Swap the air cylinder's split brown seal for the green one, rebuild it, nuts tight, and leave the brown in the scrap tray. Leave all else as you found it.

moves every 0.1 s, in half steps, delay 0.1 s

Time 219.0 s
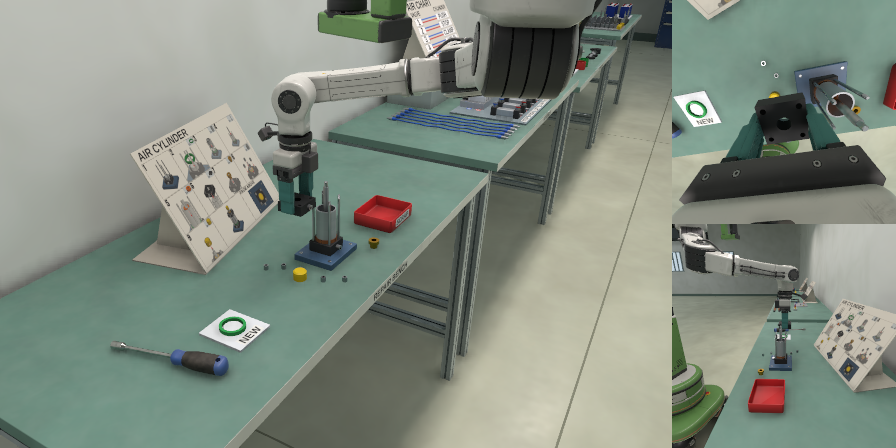C527 R473635528500600500550500587058e556559524

R449580439
R451582438
R454582443
R465584455
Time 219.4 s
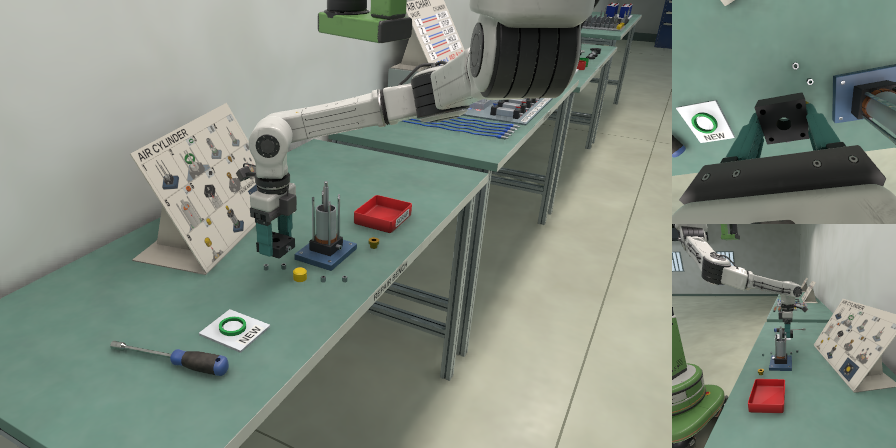C527 R463652515500600500550500587058e543569520

R476580472
R489562488
R498538496
R500516500
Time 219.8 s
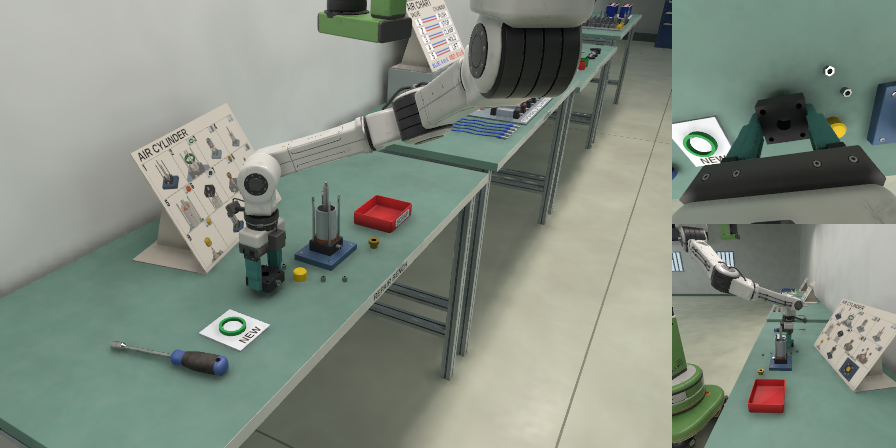C527 R459668510500600500550500587058e535577514

R500504500
hold
hold
R500500500500500500517
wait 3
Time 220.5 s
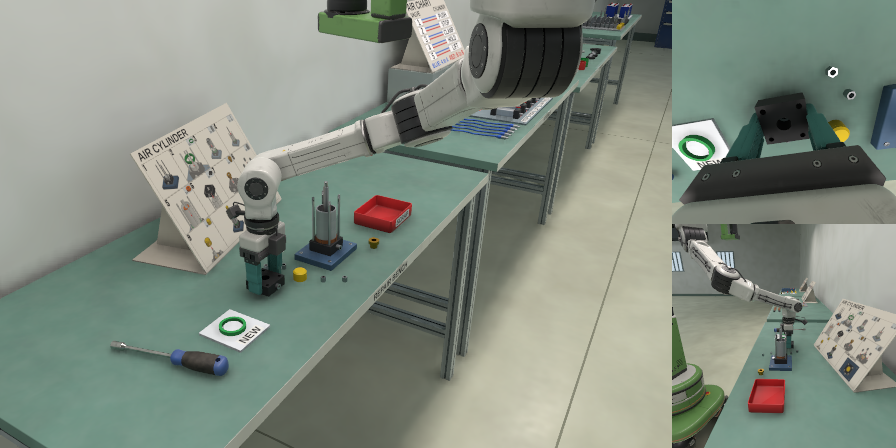C527 R459669510500600500550500587058e535579513

hold
hold
hold
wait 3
R502478499
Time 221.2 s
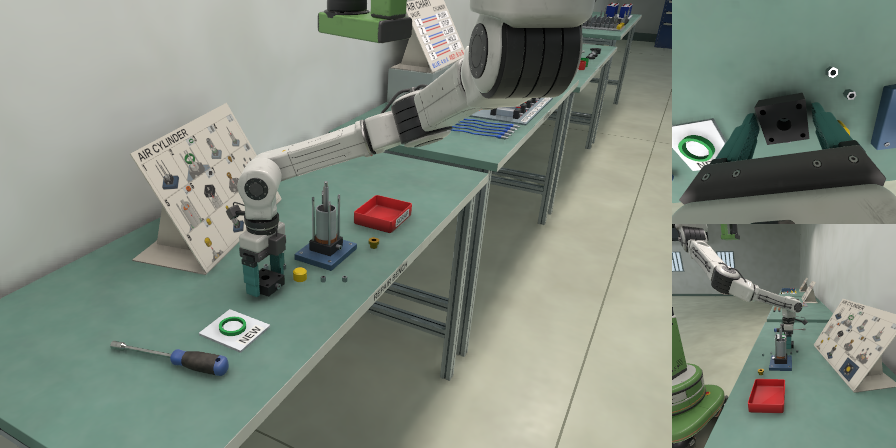C527 R459669510500600500550500587075e535579513

R503454501
R504424507
R511406512500500500460e525458525
R523400526500500500460e537454528
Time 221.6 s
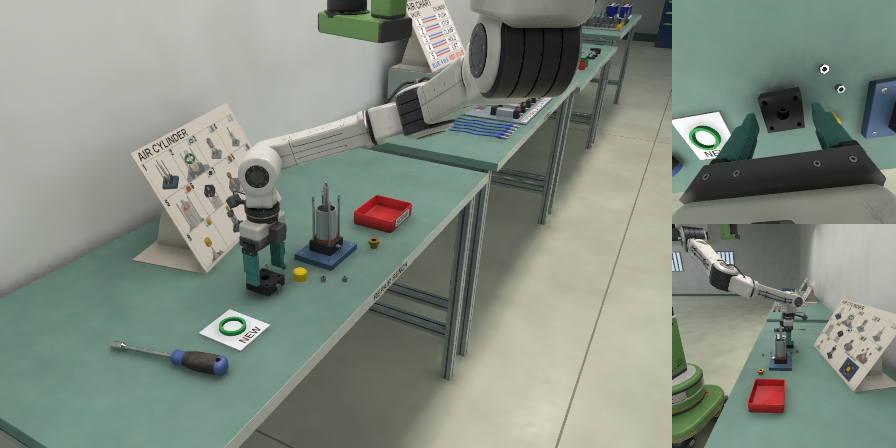C527 R459660510500600500550500587075e537574516

R536408542500500500460e548454526
R545418555
R552426563499500498460
R555430566499500498462
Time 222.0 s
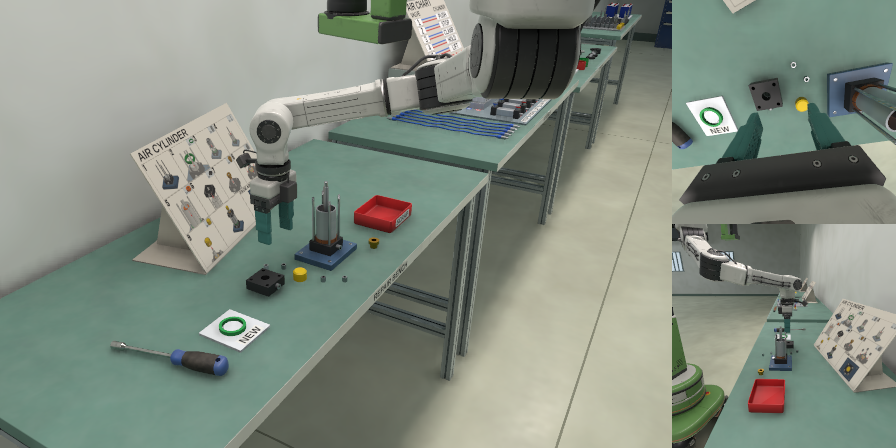C527 R466641518499600500550500587060e547564522

R555430566
R557430565
R555432566
R554438564
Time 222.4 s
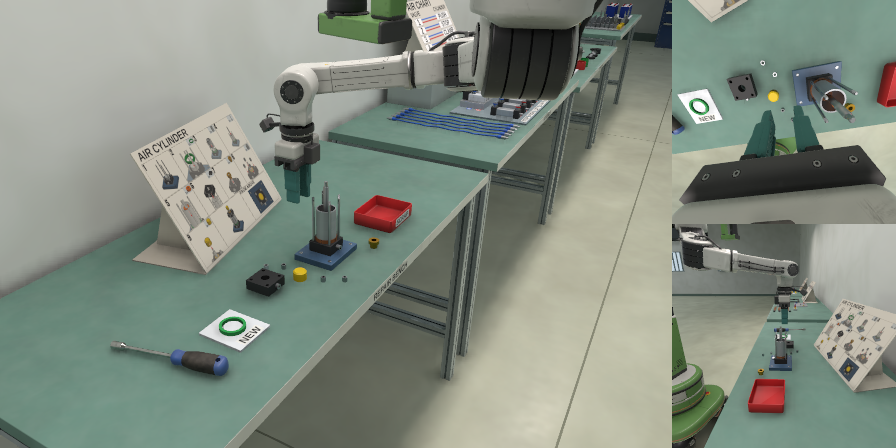C527 R477626532500600500550500587024e559555525

R552448563
R543488552
R531530538
R517570518
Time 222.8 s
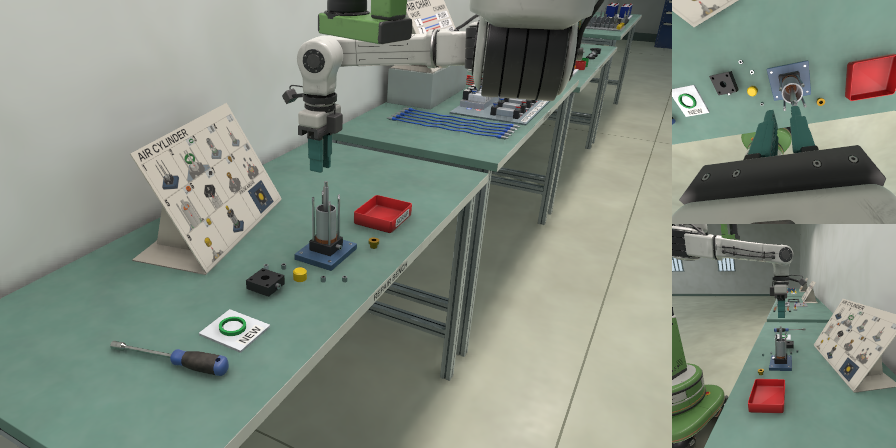C527 R488617545500600500550500587022e567549525

R506582508
R500570500e493544490
R500544500
R502522499
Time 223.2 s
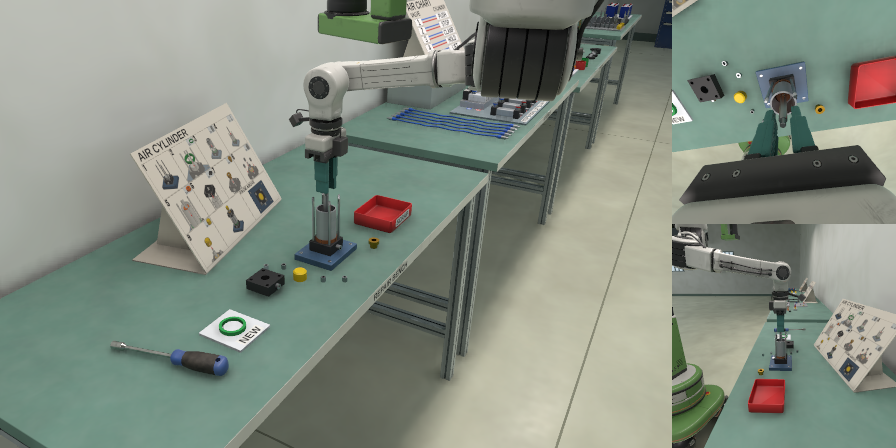C527 R490632547500600500550500587022e567557523

hold
hold
R500498500500500500478
hold
hold
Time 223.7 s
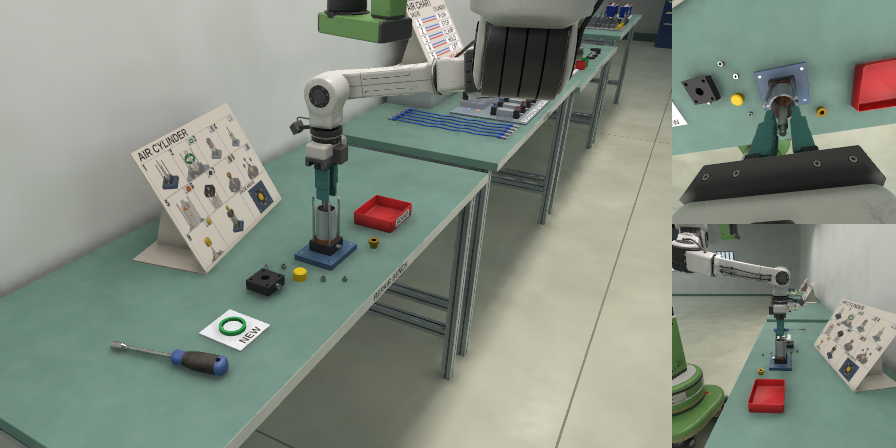C527 R490635547500600500550500587022e567559523

hold
hold
hold
hold
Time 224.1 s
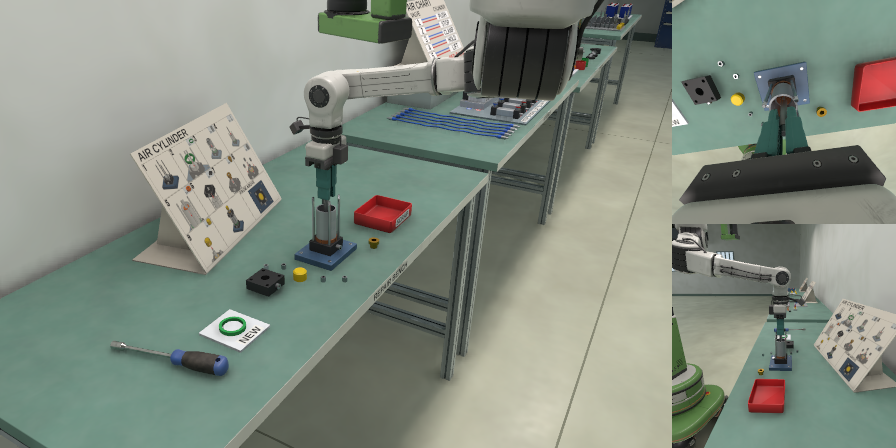C527 R490635547500600500550500587011e567559523

hold
R500480500
R500456500
R500424500
R500402500
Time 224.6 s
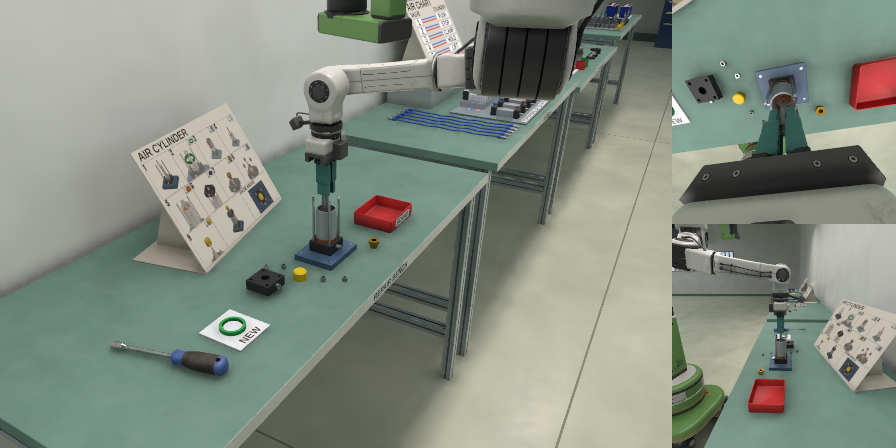C527 R490631547500600500550500587011e567556523

R500390500
R503396501
R506416508
R512442518
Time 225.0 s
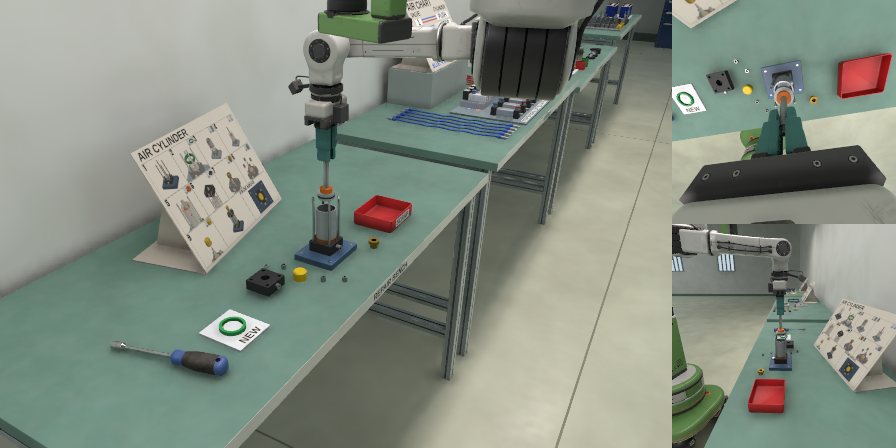C527 R490610548500600500550500587011e569545525

R524490532
R534534547
R538566554
R538578554
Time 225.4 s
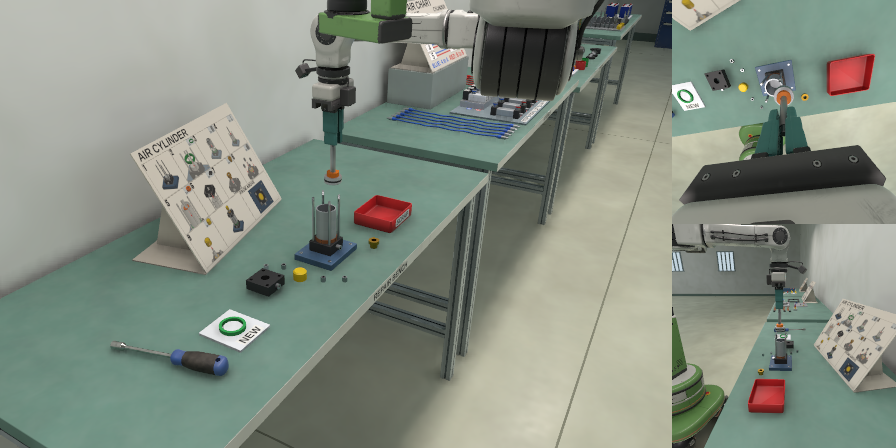C527 R494606554500600500550500587011e571543525

R535586549
R532592544
R525598534
R519598526
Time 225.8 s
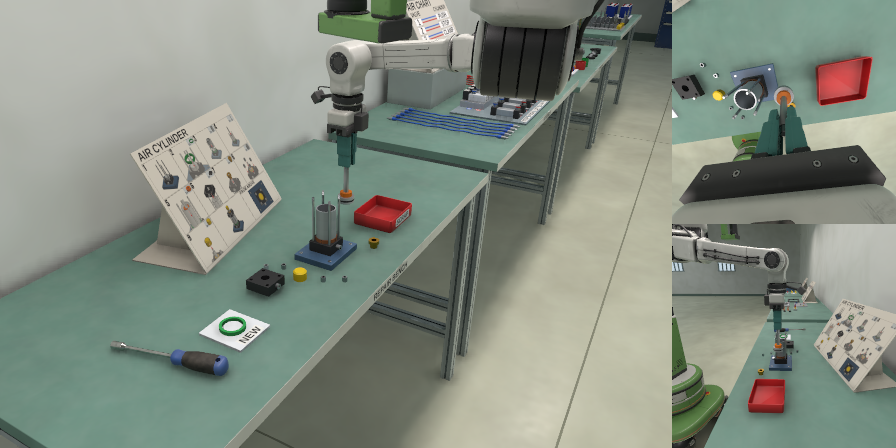C527 R502627566500600499550500587011e571554523

R511592517e484556488
R507580510
R502558504
R500534500
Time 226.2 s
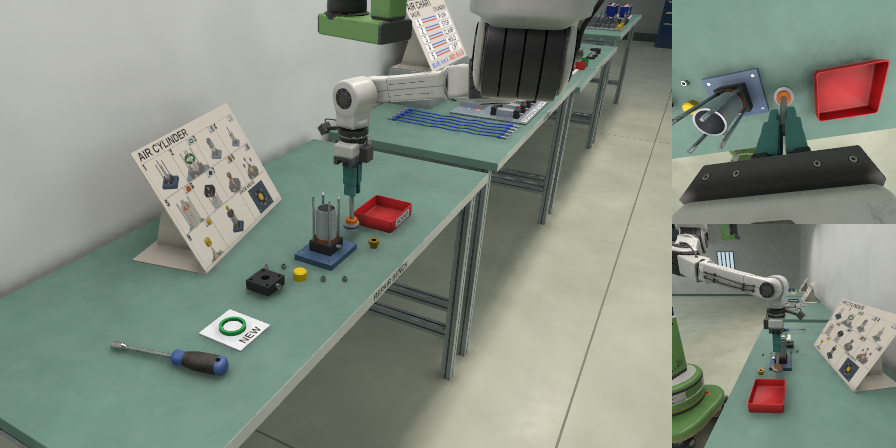C527 R505644569500600499550500587011e568563521

R499516498
hold
hold
R500500500501500502514
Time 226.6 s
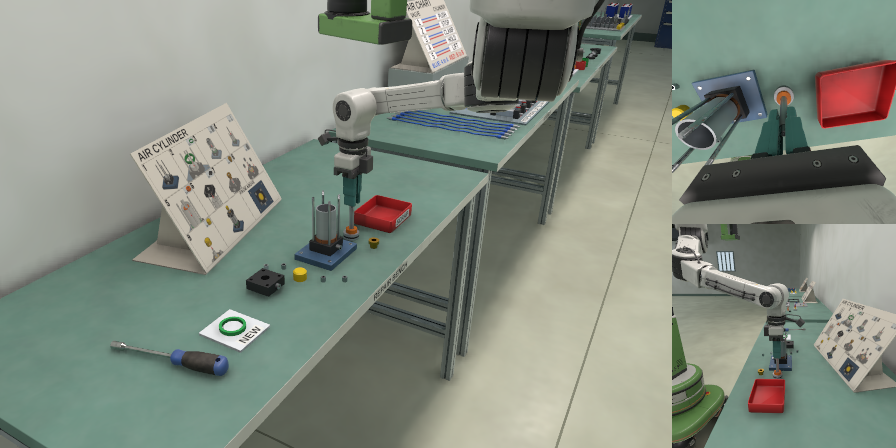C527 R505648569500600500550500587011e567565521

hold
hold
hold
hold
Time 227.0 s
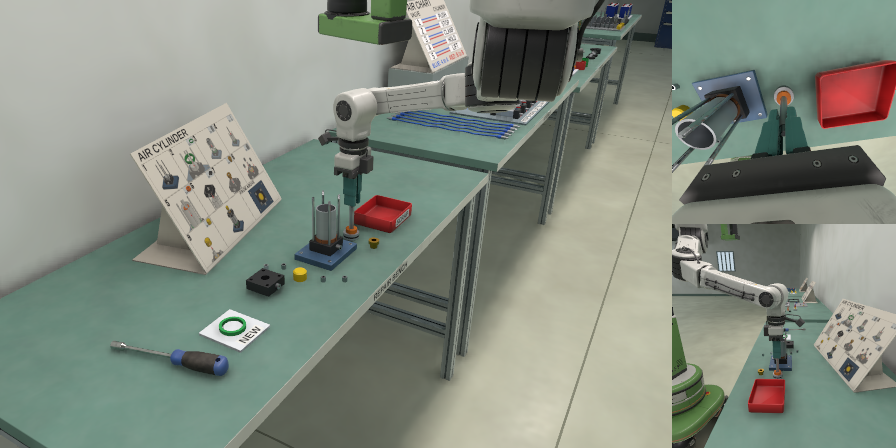C527 R505648569500600500550500587011e567565521

R500500500500500500500
hold
hold
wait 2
R500482500
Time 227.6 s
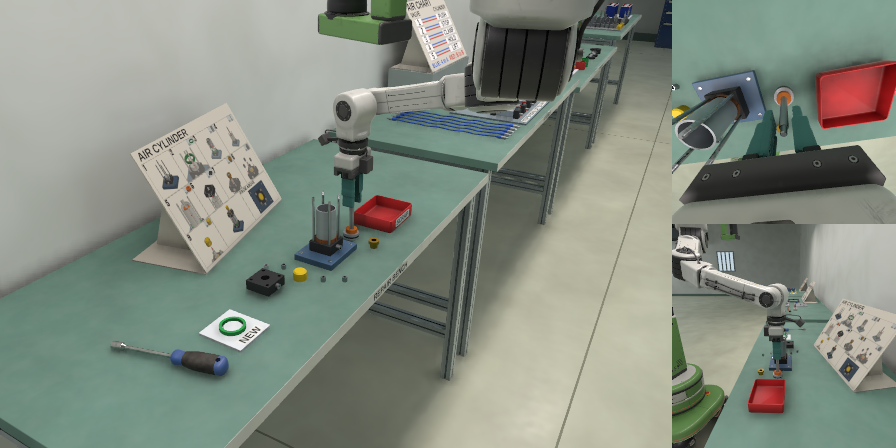C527 R505649569500600500550500587025e567565521

R500460500
R500430500
R497412495
R487406480
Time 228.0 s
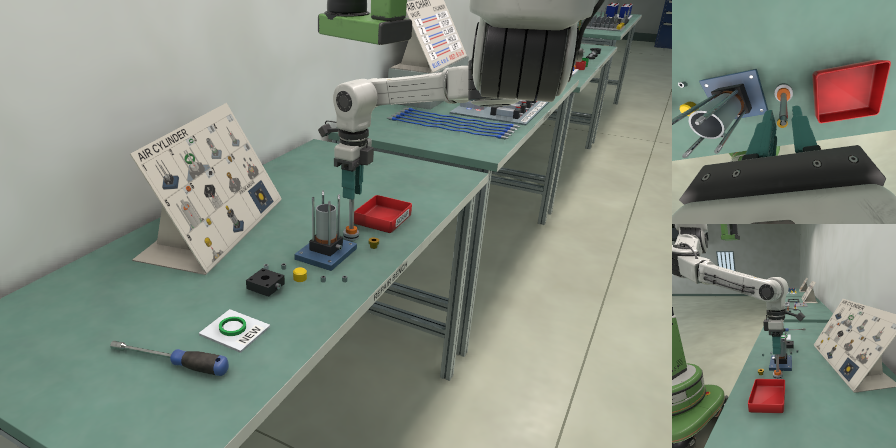C527 R505641569500600500550500587025e569561522

R476414463500500500531
R460436442
R451462429
R446494424
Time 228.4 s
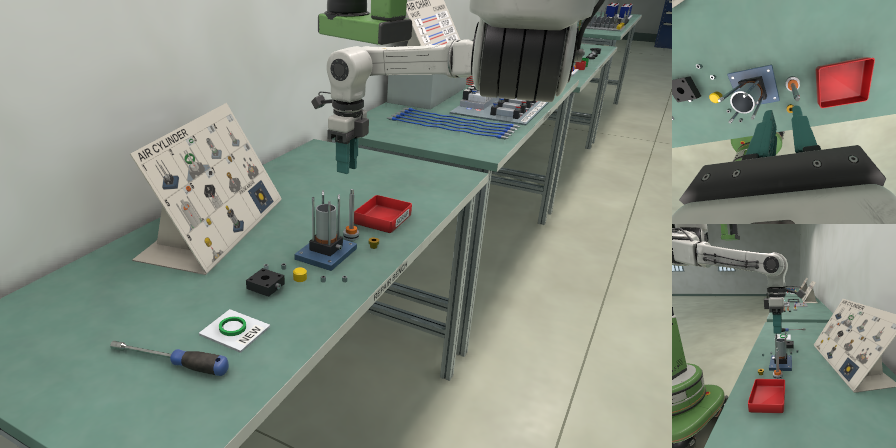C527 R500624562500600501550500587025e572552523

R453524432
R468560453
R483584477
R494592492
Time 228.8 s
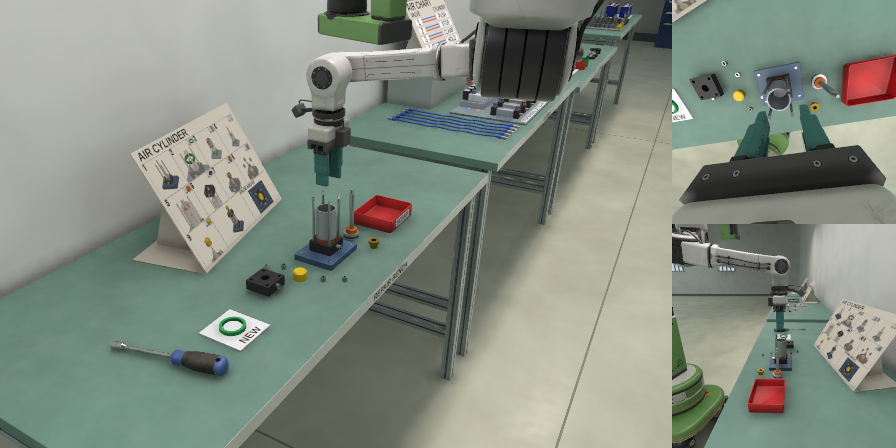C527 R491628548500600500550500587048e568555524

R498586496e488550486
R502564499e492538489
R502538499e494524492
R500516500
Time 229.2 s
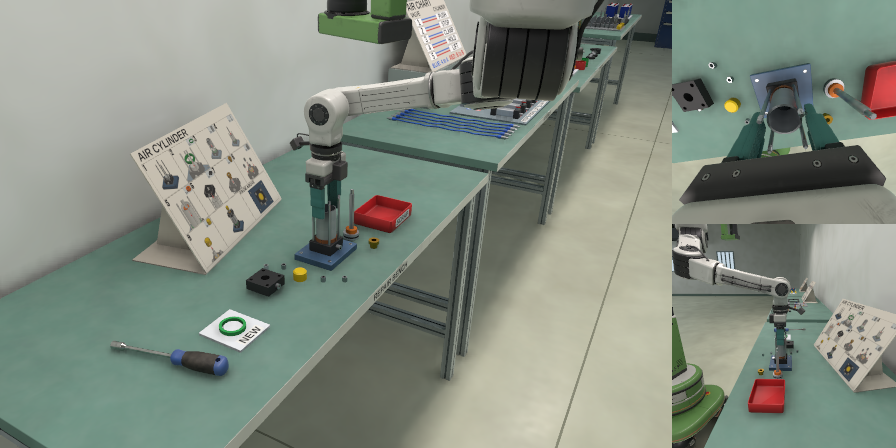C527 R490645547500600500550500587056e565564521

hold
R501500502
R501498502500500500460
R500498500500500500460
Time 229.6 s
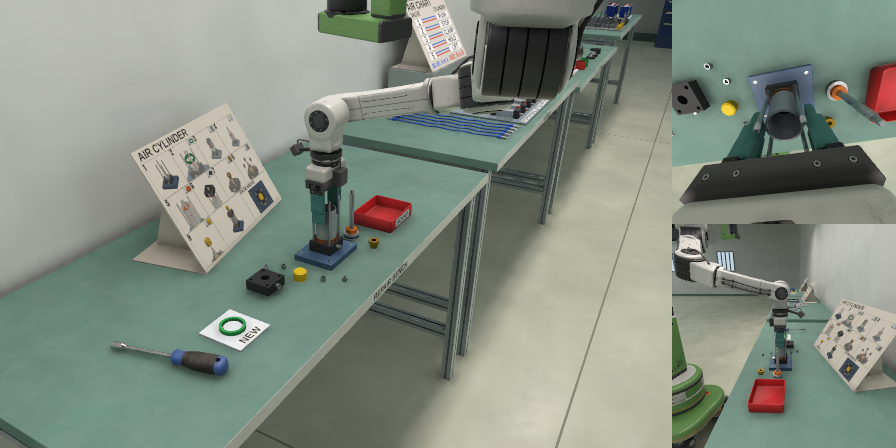C527 R490647547500600500550500587056e565565521

R500498500500500500460
hold
R500500500500500500460
R500500500500500500460
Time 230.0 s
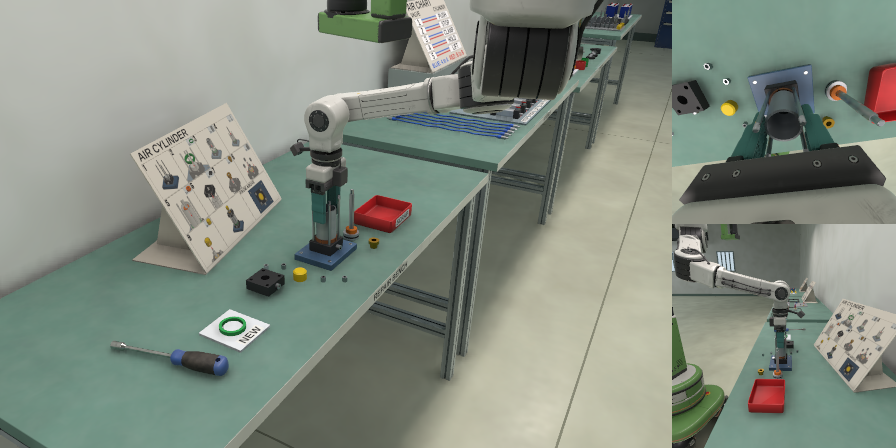C527 R490647547500600500550500587046e565565521

R500500500500500500490
R500500500500500500490
R500500500500500500490
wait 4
R500482500
R500458500
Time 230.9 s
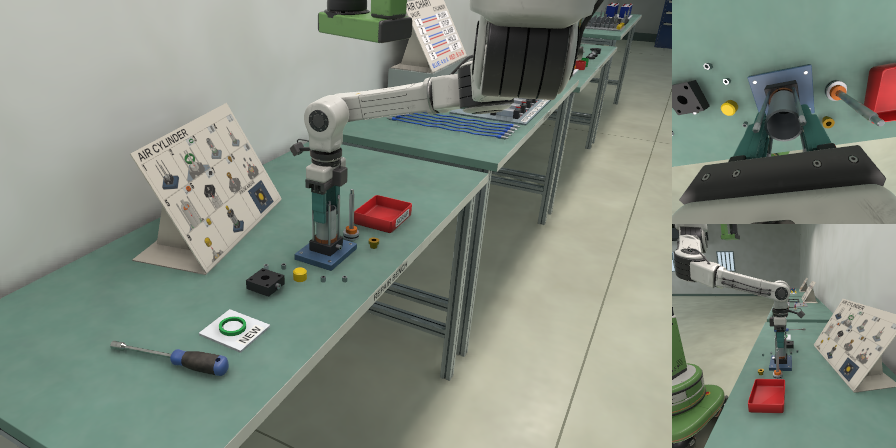C527 R490647547500600500550500587045e565565521

R500426500
R501402497
R500388500
R497390499
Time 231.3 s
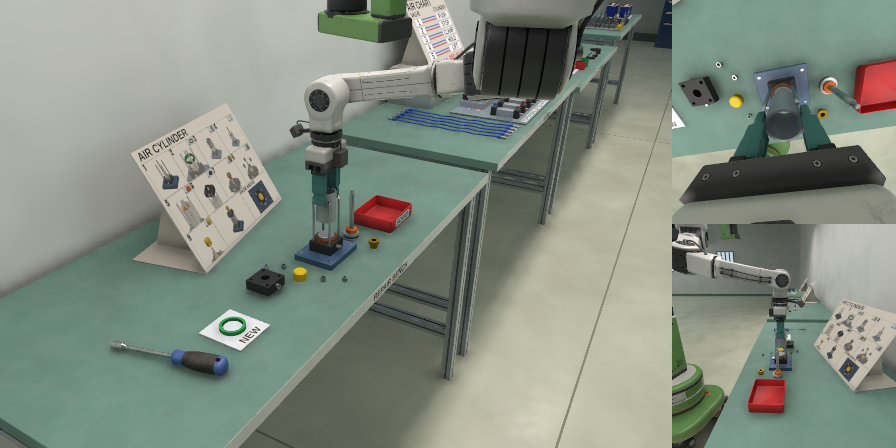C527 R490634547500600500550500587045e567558523

R487408498
R475434495
R452482494
R430528492
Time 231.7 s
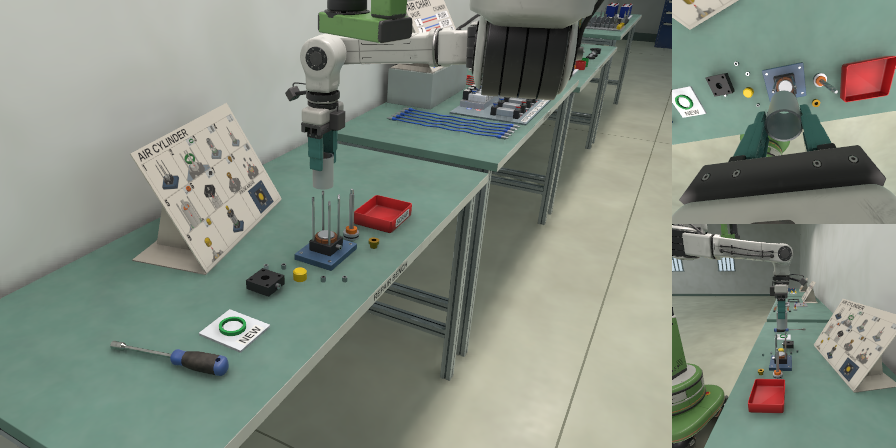C527 R487615547500600500550500587045e567548525

R420562491
R423576491
R432586491e427552487
R439592492e433556481
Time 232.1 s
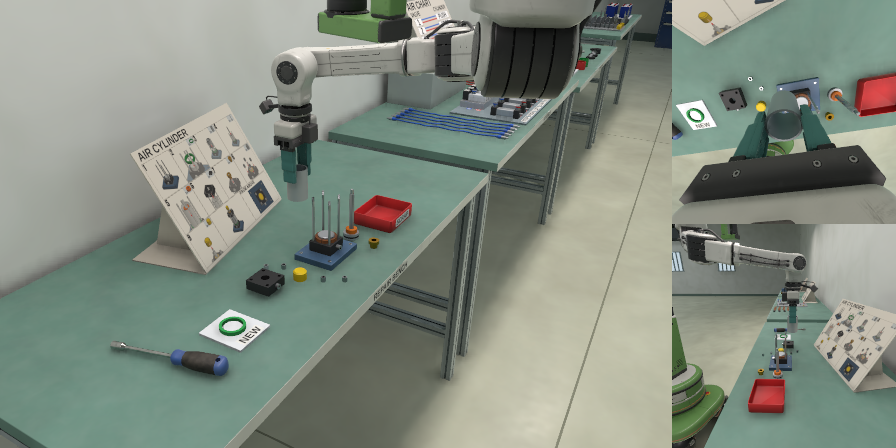C527 R472625545500600499550500587045e551553525

R452600494
R464602496
R478600498
R490588498
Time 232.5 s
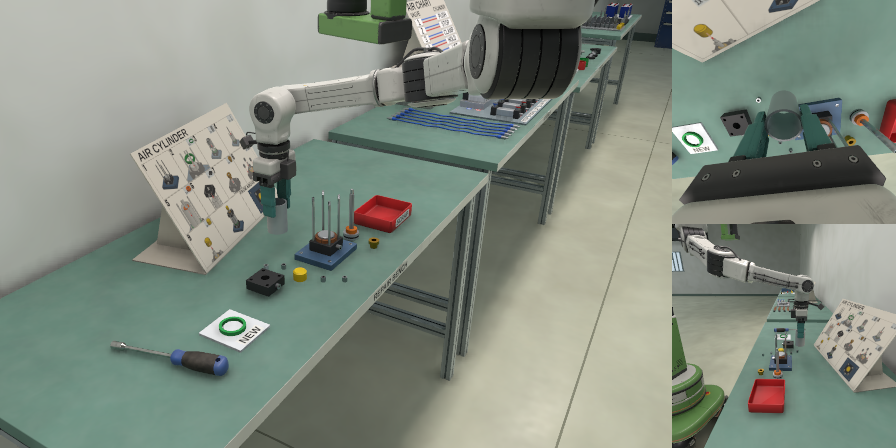C527 R461648544500600499550500587045e535567519

R497564499
R500538500
R500518500
hold
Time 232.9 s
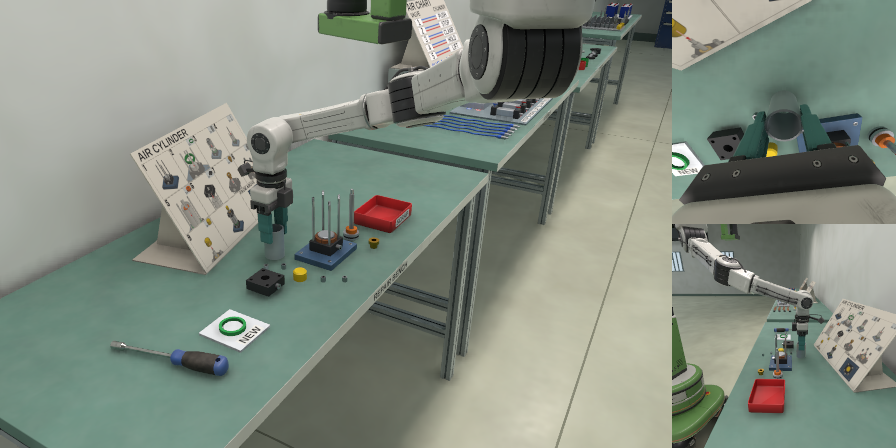C527 R460659544500600500550500587045e532571517

hold
R500500500500500500514
hold
hold
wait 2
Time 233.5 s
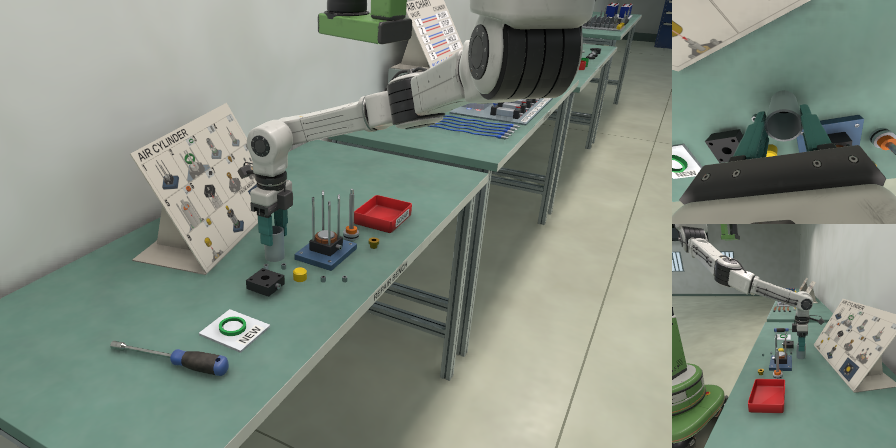C527 R460660544500600500550500587048e532571517

hold
hold
hold
R500478500
R500452500501500502500
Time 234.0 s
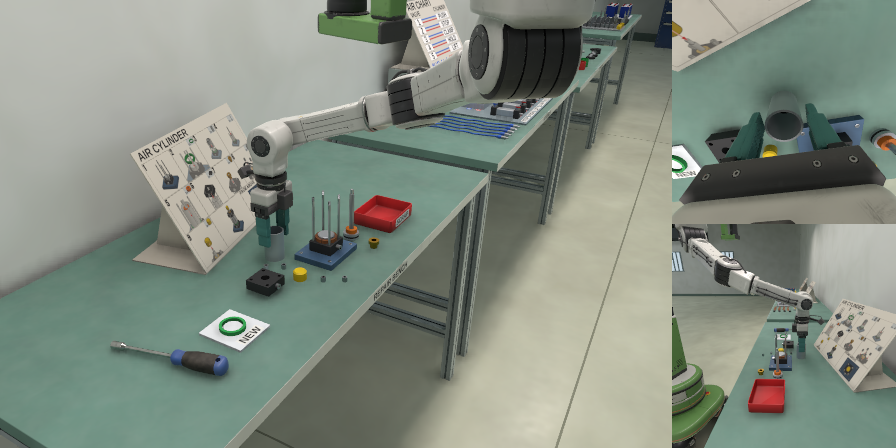C527 R460660544500600500550500587059e532571517

R499420503506494511500
R498400505512486518500
R502394512520484530500
R504402516524486537500
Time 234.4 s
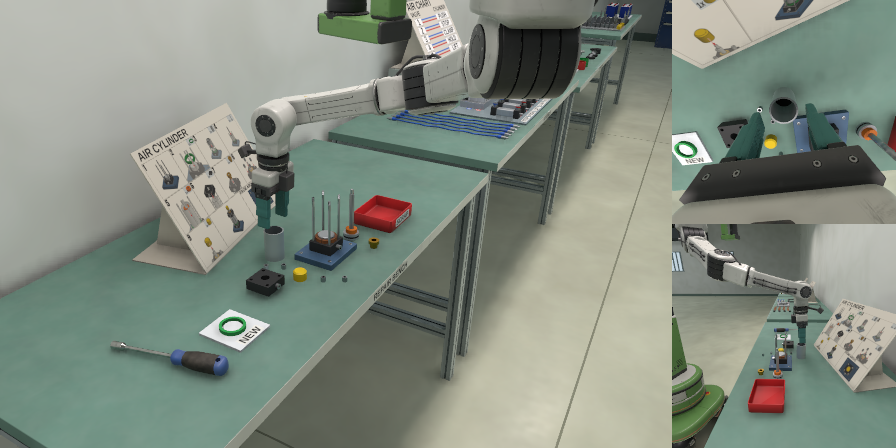C527 R460645544493600505546499589059e541564521

R513424520527490542500e615494502
R520446521526494545500
R534464518524496546500
R547472516525496548500
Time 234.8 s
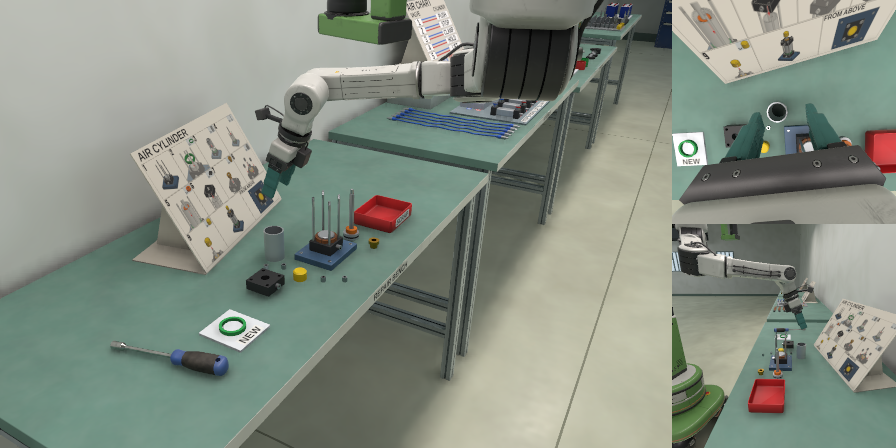C527 R462629548464591521540494592059e564562522

R561480508525494548500
R573486502523494547500
R585490493521496548500
R590494486520500550500
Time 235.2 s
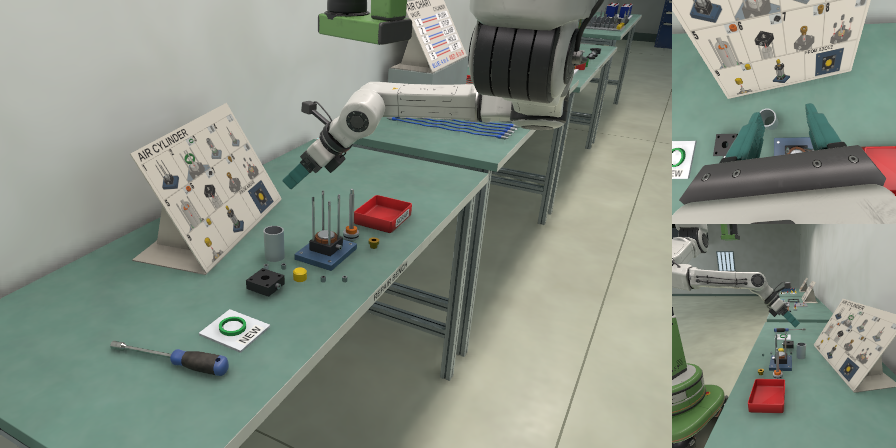C527 R474624550436569534539492592059e591572510

R586494479520504550500
R577498475517508550500
R563512473516510548500
R550532475514510547500
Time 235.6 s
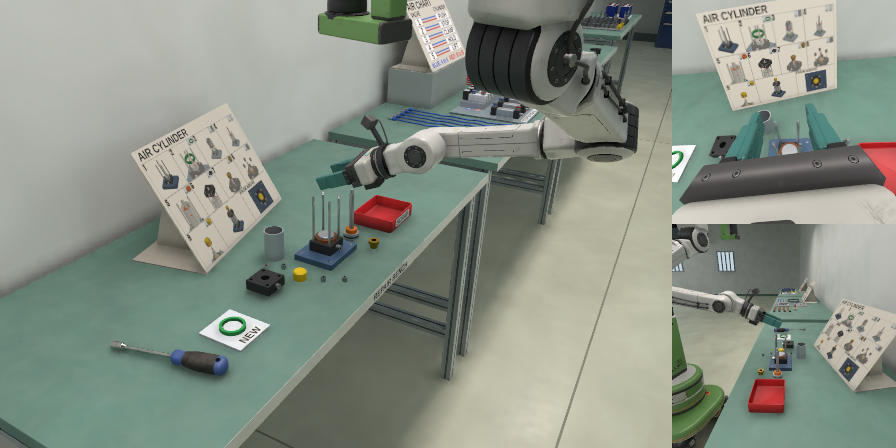C527 R491623546418536543544493590059e613577491

R534566479511506537500e492530481
R521594484507504526500e470548491
R510604488504502516500e457552500
R505598493502500508500e454548504
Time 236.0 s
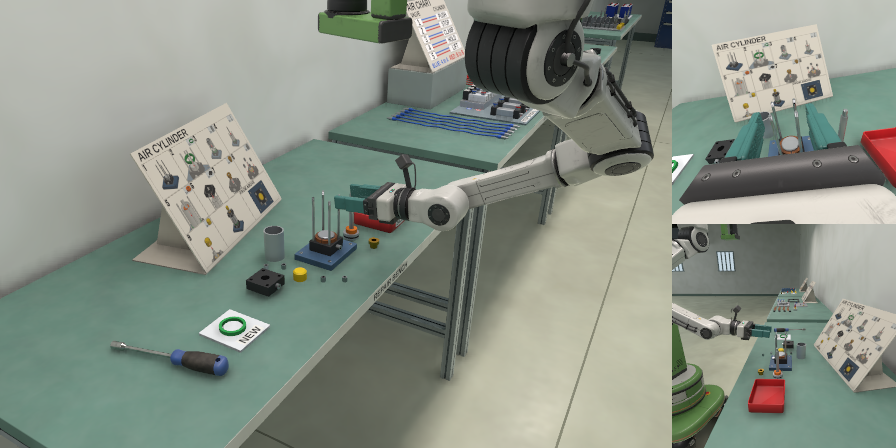C527 R500637542414508550550499587059e611585487

R503574496502500504500
R500548500
R501522502500500500500
R500508500
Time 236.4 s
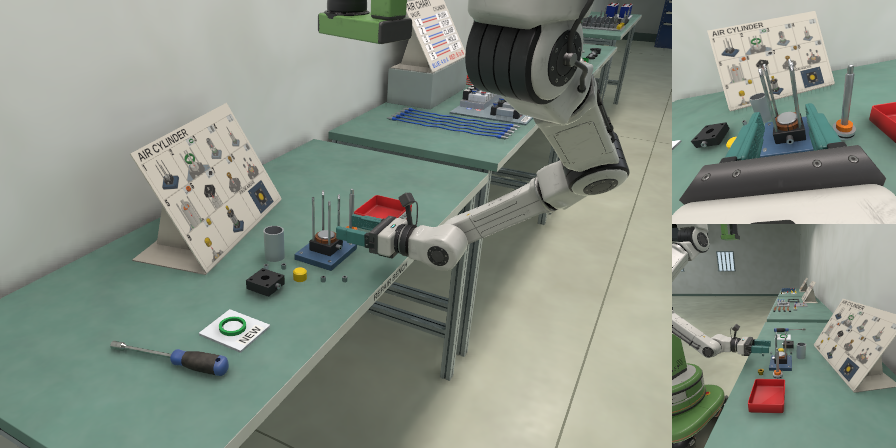C527 R500651541414505550550500587059e605590487

hold
R500500500
hold
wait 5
R484508508
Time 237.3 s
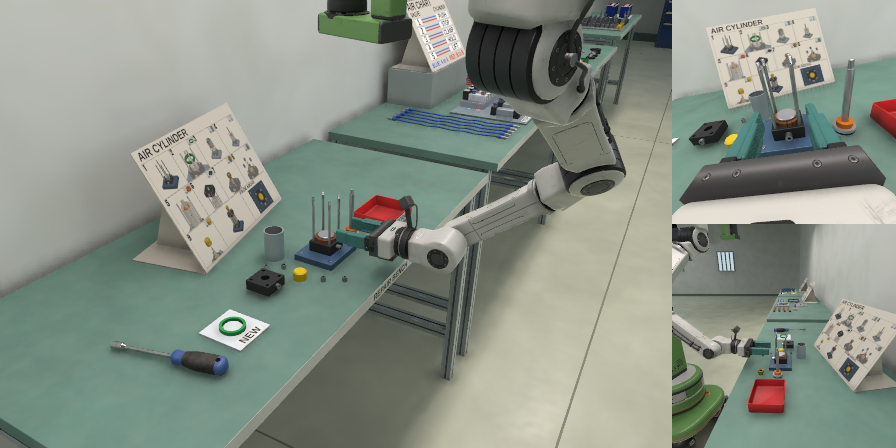C527 R500651541413505550550500587059e605590487

R467518520
R456522524
R458520523
R465516519
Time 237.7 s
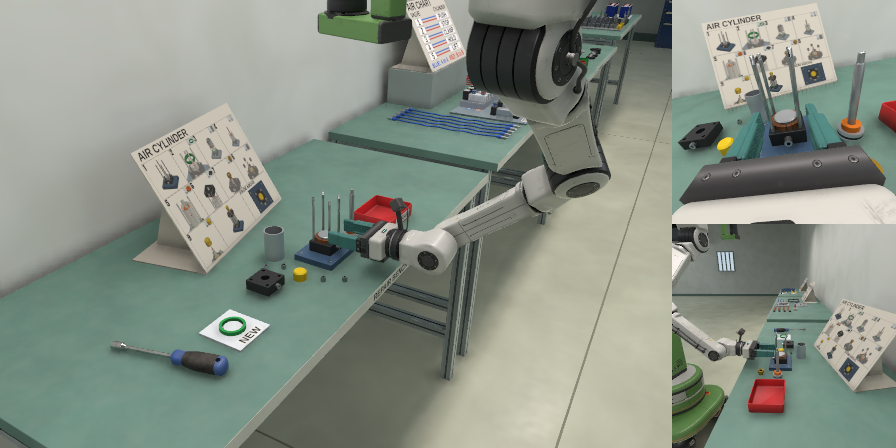C527 R494655545413505550550500587059e596594491

R474510516
R487504509
hold
hold
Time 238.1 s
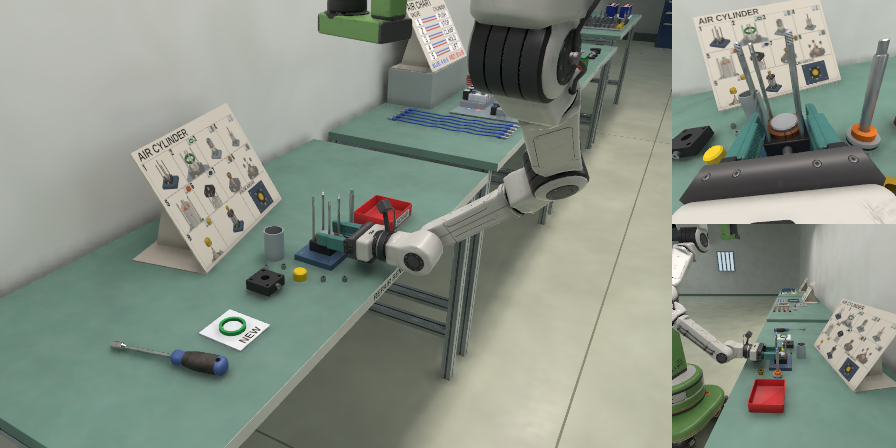C527 R489657548413505550550500587059e592595492

R502498499500500500496
hold
hold
R500500500
R500500500500500500496
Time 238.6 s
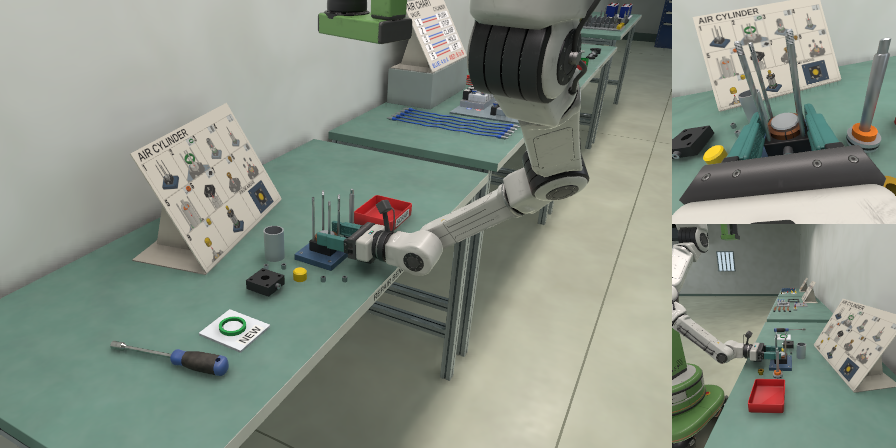C527 R489657548413505550550500587055e593595492

hold
R500500500500500500496
hold
hold
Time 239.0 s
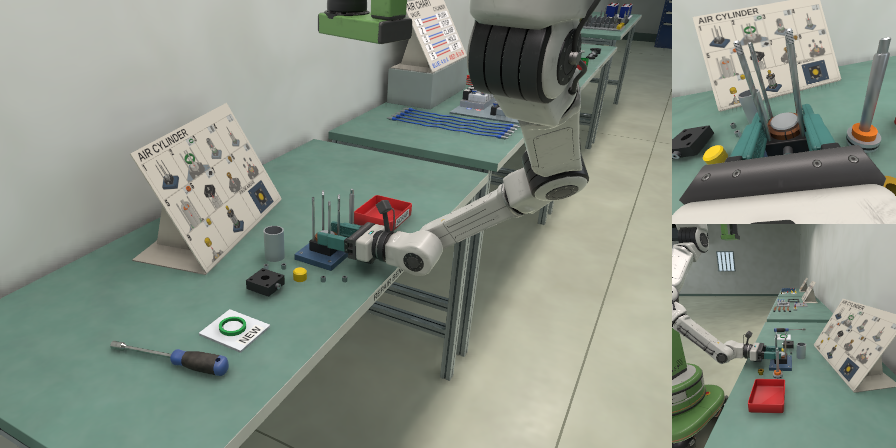C527 R489657548413505550550500587050e592595492

hold
R500480500500500500496
R500460500
R500444500
R500438500e536480492
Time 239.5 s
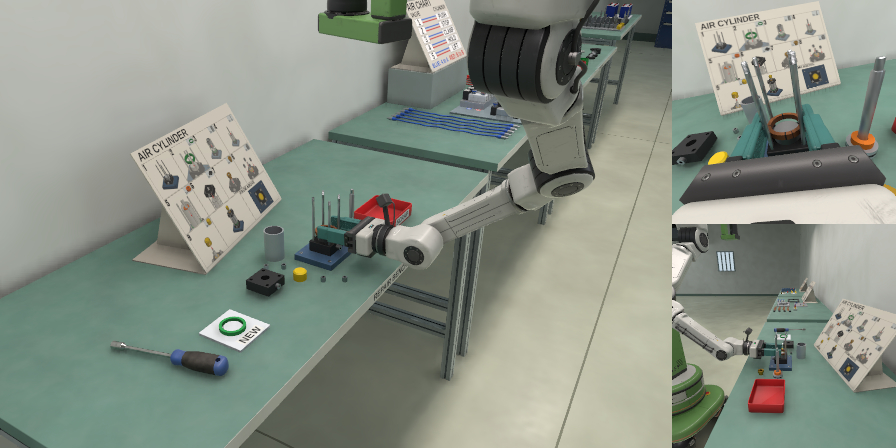C527 R489652548414505550550500587050e595593492

R500432500e536480492
R502432499e534476496
R500432500
R500430500
